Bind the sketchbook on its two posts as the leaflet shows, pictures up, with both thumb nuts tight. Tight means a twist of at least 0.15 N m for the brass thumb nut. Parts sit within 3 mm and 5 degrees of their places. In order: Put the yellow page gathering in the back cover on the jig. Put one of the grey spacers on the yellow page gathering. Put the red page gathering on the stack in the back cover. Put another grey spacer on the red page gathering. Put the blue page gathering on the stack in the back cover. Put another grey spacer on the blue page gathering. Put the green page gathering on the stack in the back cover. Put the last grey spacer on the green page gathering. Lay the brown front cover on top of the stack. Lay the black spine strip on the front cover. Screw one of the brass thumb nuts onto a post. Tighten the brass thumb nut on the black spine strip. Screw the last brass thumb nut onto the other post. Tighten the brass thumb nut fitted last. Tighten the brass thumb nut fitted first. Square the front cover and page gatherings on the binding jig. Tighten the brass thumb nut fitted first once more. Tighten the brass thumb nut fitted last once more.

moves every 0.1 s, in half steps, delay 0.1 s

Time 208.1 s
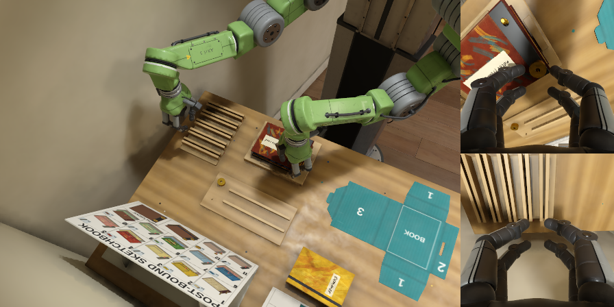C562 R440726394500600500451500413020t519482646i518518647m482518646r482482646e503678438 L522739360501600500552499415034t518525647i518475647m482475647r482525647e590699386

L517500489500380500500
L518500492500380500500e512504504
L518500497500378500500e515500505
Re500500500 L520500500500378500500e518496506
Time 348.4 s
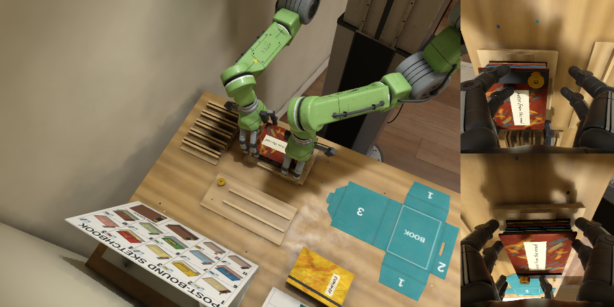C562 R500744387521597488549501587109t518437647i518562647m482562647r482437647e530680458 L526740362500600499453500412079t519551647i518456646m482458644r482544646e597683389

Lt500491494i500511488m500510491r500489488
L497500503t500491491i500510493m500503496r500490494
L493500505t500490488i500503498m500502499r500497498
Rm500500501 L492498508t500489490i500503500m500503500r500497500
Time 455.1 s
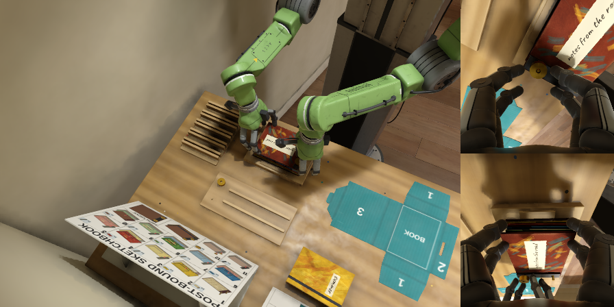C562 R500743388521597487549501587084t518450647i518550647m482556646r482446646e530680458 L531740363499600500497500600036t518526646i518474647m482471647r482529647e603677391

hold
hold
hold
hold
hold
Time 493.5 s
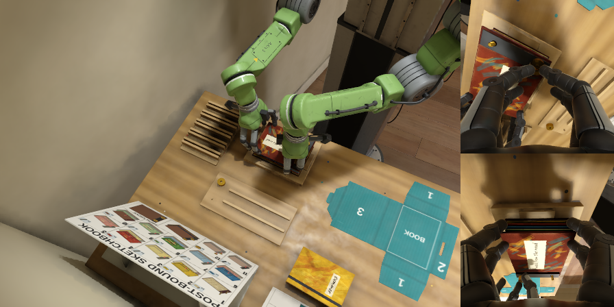C562 R500743388521597487549501587084t518450647i518550647m482556646r482446646e530680458 L521737363501600499494499400005t518510647i518489646m482471647r482529647e593684388

hold
Lt500498499
hold
hold
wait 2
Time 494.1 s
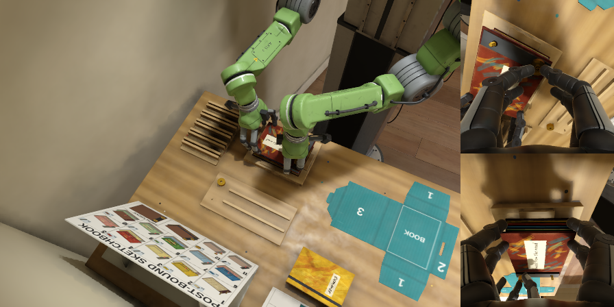C562 R500743388521597487549501587084t518450647i518550647m482556646r482446646e530680458 L521737363501600500494500400006t518511647i518489646m482471647r482529647e593684388

hold
hold
hold
hold
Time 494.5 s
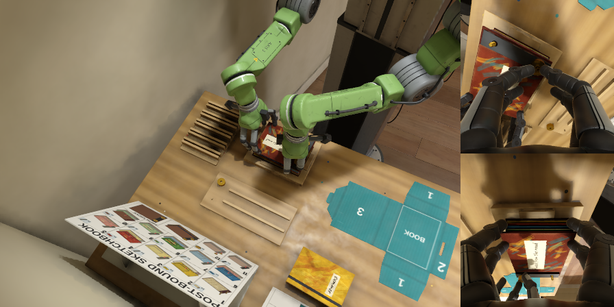C562 R500743388521597487549501587084t518450647i518550647m482556646r482446646e530680458 L521737363501600500494500400006t518511647i518489646m482471647r482529647e593684388

hold
hold
hold
hold
hold
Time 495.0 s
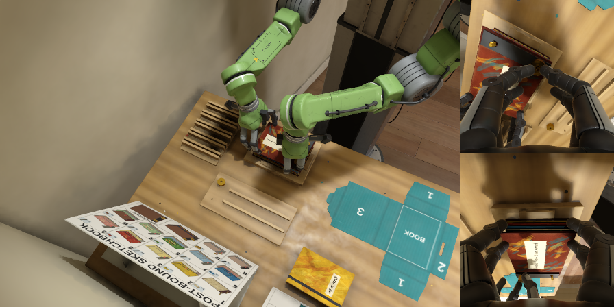C562 R500743388521597487549501587084t518450647i518550647m482556646r482446646e530680458 L521737363501600500494500400006t518511647i518489646m482471647r482529647e593684388

hold
hold
hold
hold
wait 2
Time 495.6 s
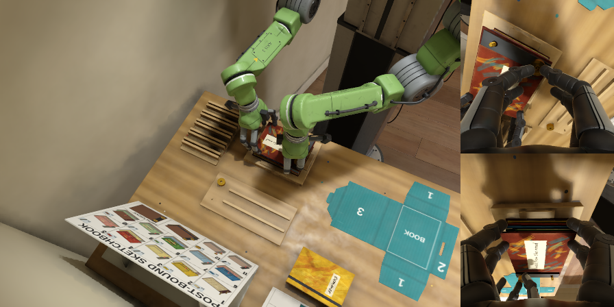C562 R500743388521597487549501587084t518450647i518550647m482556646r482446646e530680458 L521737363501600500494500400006t518511647i518489646m482471647r482529647e593684388

hold
hold
hold
hold
hold
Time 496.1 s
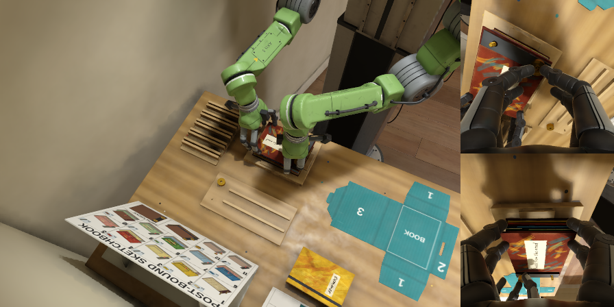C562 R500743388521597487549501587084t518450647i518550647m482556646r482446646e530680458 L522737363501600500494500400006t518511647i518489646m482471647r482529647e593684388

hold
hold
hold
hold
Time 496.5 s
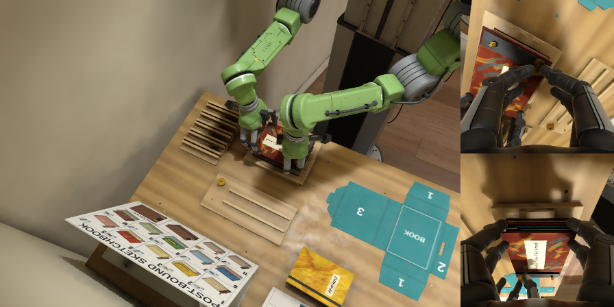C562 R500743388521597487549501587084t518450647i518550647m482556646r482446646e530680458 L522737363501600500494500400006t518511647i518489646m482471647r482529647e593684388

hold
hold
hold
hold
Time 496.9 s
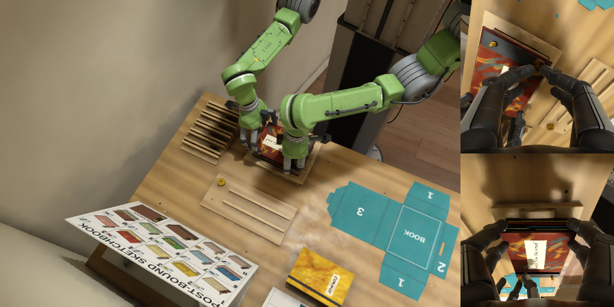C562 R500743388521597487549501587084t518450647i518550647m482556646r482446646e530680458 L522737363501600500494500400006t518511647i518489646m482471647r482529647e593684388

hold
hold
hold
hold
hold
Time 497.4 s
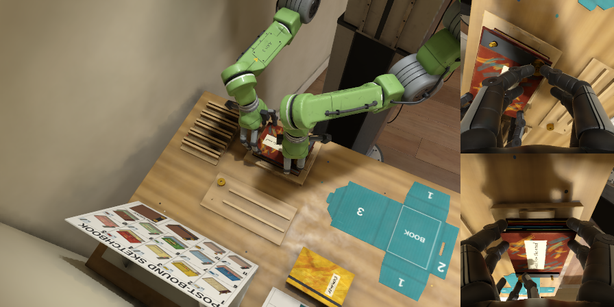C562 R500743388521597487549501587084t518450647i518550647m482556646r482446646e530680458 L522737363501600500494500400006t518511647i518489646m482471647r482529647e593684388

hold
hold
hold
hold
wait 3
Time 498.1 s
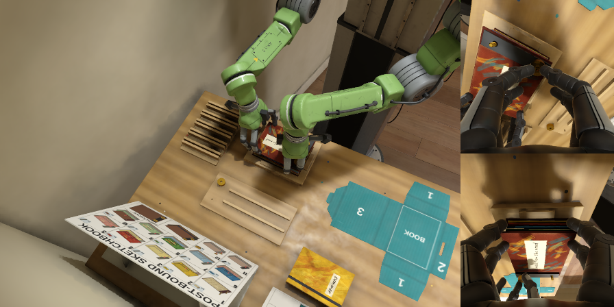C562 R500743388521597487549501587084t518450647i518550647m482556646r482446646e530680458 L522737363501600500494500400006t518511647i518489646m482471647r482529647e593684388

L502510499
L502514499
L500518500
L500522500
hold
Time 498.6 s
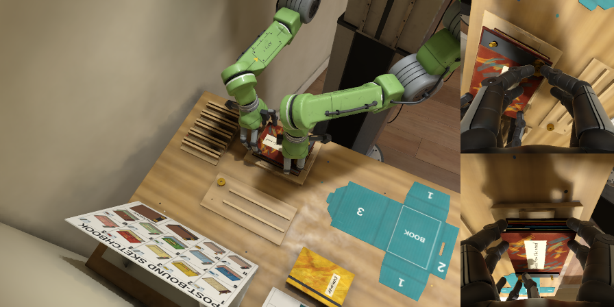C562 R500743388521597487549501587084t518450647i518550647m482556646r482446646e530680458 L521738363501600500494500400006t518511647i518489646m482471647r482529647e593684388

Li500500502
hold
hold
Li500499503
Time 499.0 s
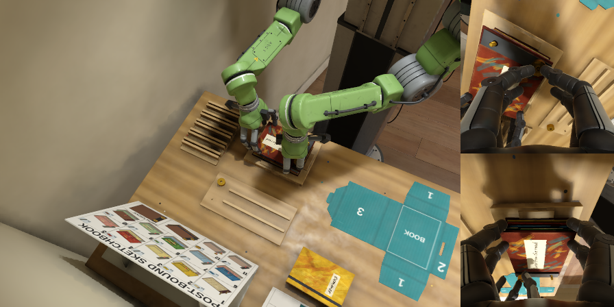C562 R501743388521597487549501587084t518450647i518550647m482555646r482446646e530680458 L521738363501600499494500400006t518511647i518489645m482471647r482529647e592684388

hold
hold
hold
Li500500501
hold
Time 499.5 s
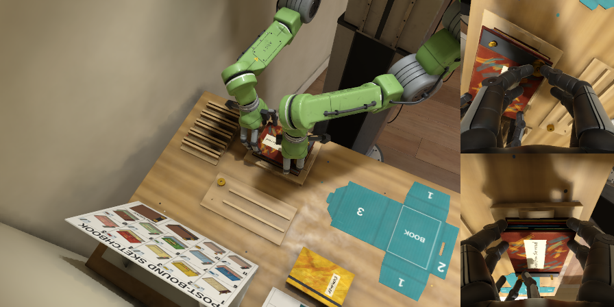C562 R501743388521597487549501587084t518450647i518550647m482555646r482446646e530680458 L521738363501600499494499400008t518511647i518486648m482471647r482529647e592684388

Li500503499
hold
hold
Lt500499501
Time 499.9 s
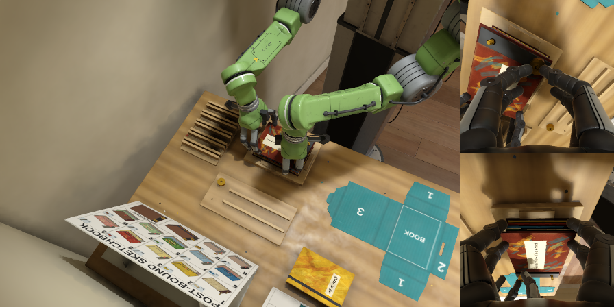C562 R500743388521597487549501587084t518450647i518550647m482556646r482446646e530680458 L521738363501600499494499400008t518510646i518486647m482471647r482529647e593684388

Li500503500
hold
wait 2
Lt500500499i500503500
hold
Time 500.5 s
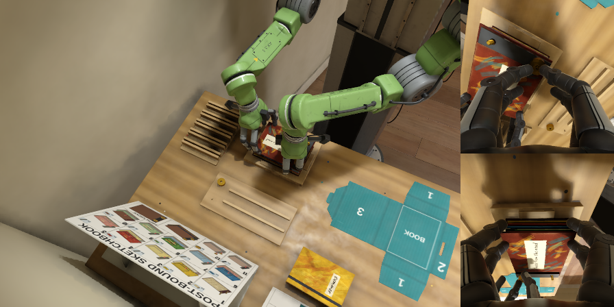C562 R500743388521597487549501587084t518450647i518550647m482556646r482446646e530680458 L521738363501600499494499400008t518510647i518486647m482471647r482529647e593684388

Li500504500
Li500503500
Lt500499501
Li500502500
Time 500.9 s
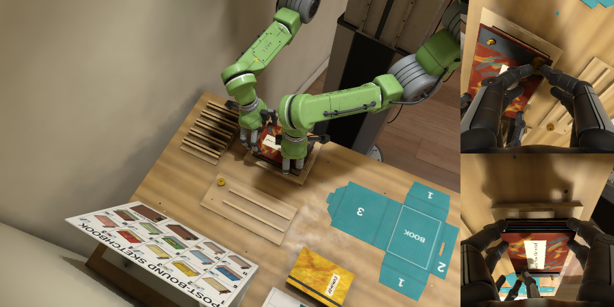C562 R500743388521597487549501587084t518450647i518550647m482555646r482446646e530680458 L521738363501600499494499400008t519511646i518487647m482471647r482529647e593684388

Lt500498501
hold
Lt500499500
Li500503500
hold
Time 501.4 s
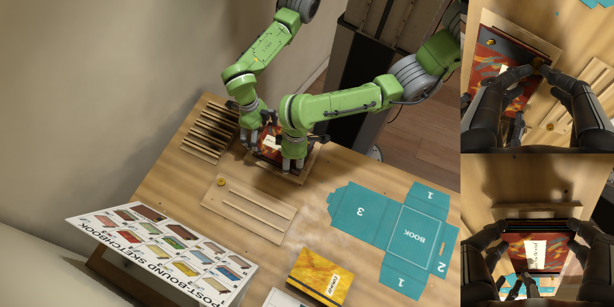C562 R500743388521597487549501587084t518450647i518550647m482556646r482446646e530680458 L521738363501600499494499400008t519510647i518486647m482471647r482529647e593684388

hold
hold
hold
hold
hold
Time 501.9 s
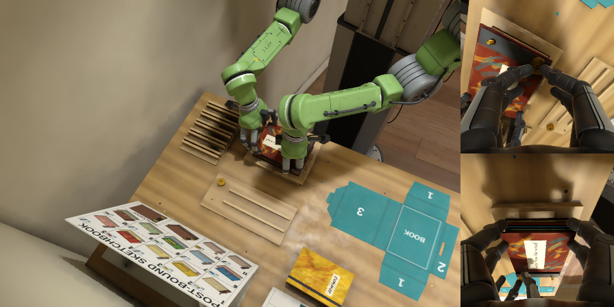C562 R500743388521597487549501587084t518450647i518550647m482555646r482446646e530680458 L521738363501600499494499400008t519510647i518486647m482471647r482529647e593684388

hold
hold
hold
hold
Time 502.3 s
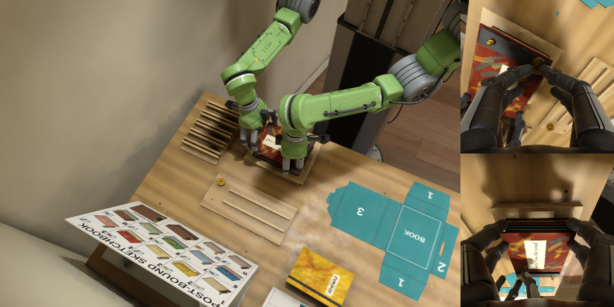C562 R500743388521597487549501587084t518450647i518550647m482555646r482446646e530680458 L521738363501600499494499400008t519510647i518486647m482471647r482529647e593684388

hold
hold
hold
hold
hold
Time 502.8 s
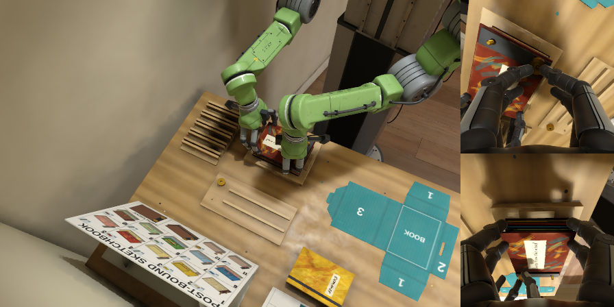C562 R500743388521597487549501587084t518450647i518550647m482555646r482446646e530680458 L521738363501600499494499400008t519510647i518486647m482471647r482529647e593684388

hold
hold
hold
hold
hold
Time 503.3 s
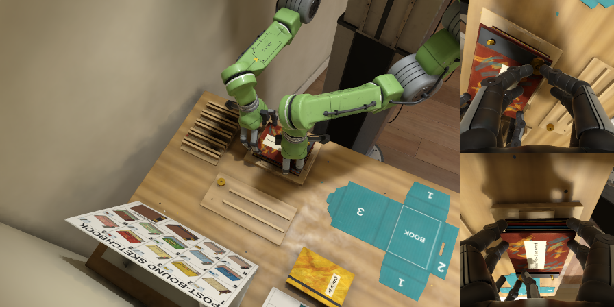C562 R500743388521597487549501587084t518450647i518550647m482555646r482446646e530680458 L521738363501600499494499400008t519510647i518486647m482471647r482529647e593684388

hold
hold
hold
hold
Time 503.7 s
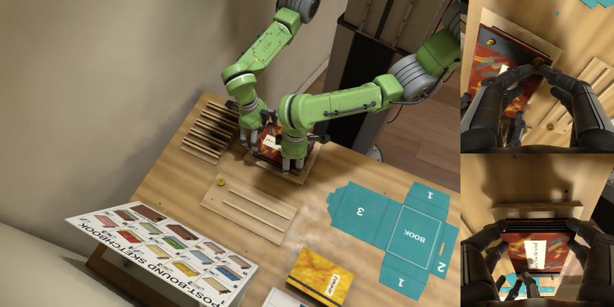C562 R500743388521597487549501587084t518450647i518550647m482555646r482446646e530680458 L521738363501600499494499400008t519510647i518486647m482471647r482529647e593684388

L506516500500508500500
L507516501500516500500
L508518503502520499500
L508518503502520499500i500505499
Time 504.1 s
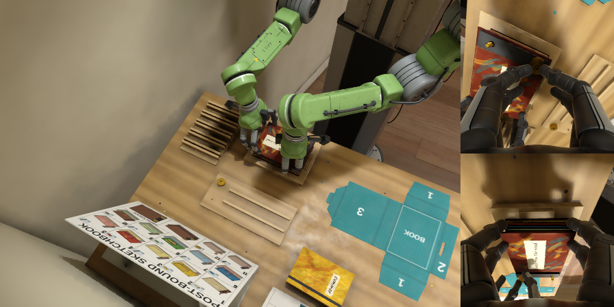C562 R500743388521597487549501587084t518450647i518550647m482555646r482446646e530680458 L521738363501600498488498401008t519510647i518486647m482471647r482529647e593684388

L509516501502520499500
L509516501501518502500
hold
L511518500502506499500i500506499
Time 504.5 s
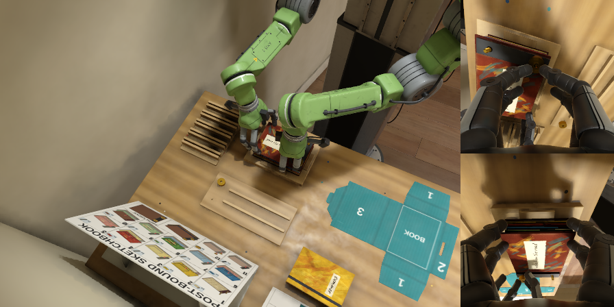C562 R500743388521597487549501587084t518450647i518550647m482555646r482446646e530680458 L521738364500600499476499403008t519510647i518485647m482471647r482529647e593684388

hold
Li500507499
hold
hold
hold
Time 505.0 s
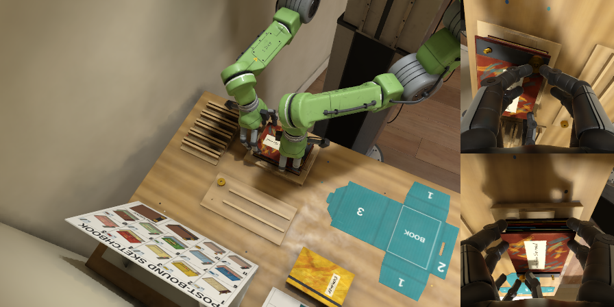C562 R500743388521597487549501587084t518450647i518550647m482555646r482446646e530680458 L521738364500600499475499403008t519510647i518486647m482471647r482529647e593684388

hold
Li500506498
hold
hold
Li500506499
hold
hold
Li500506499
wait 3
Li500507499
Li500506499
hold
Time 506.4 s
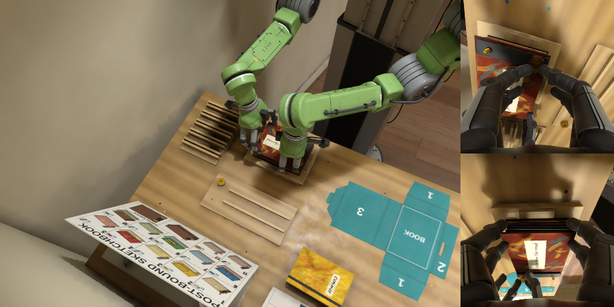C562 R500743388521597487549501587084t518450647i518550647m482556646r482446646e530680458 L521738364500600499475499403009t519510647i518485647m482471647r482529647e593684388

hold
hold
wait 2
Li500507499
hold
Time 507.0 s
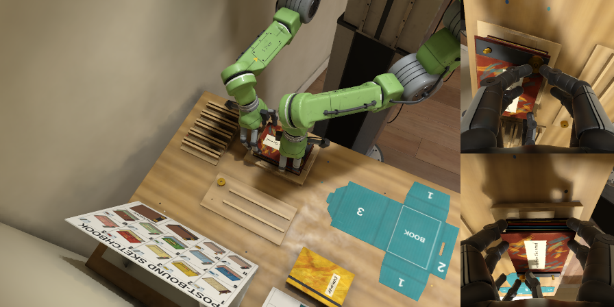C562 R500743388521597487549501587084t518450647i518550647m482556646r482446646e530680458 L521738364500600499475499403009t519510647i518485647m482471647r482529647e593684388

hold
Li500506498
hold
hold
Li500506499
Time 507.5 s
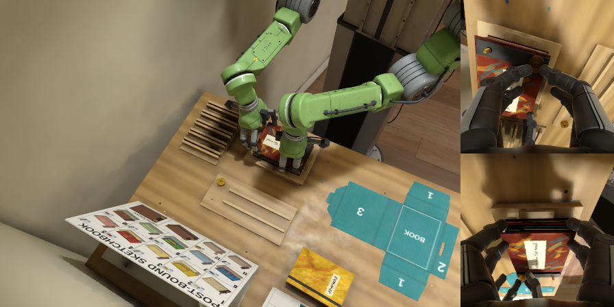C562 R500743388521597487549501587084t518450647i518550647m482556646r482446646e530680458 L521738364500600499475499403009t519510647i518485647m482471647r482529647e593684388

hold
hold
Li500507499
hold
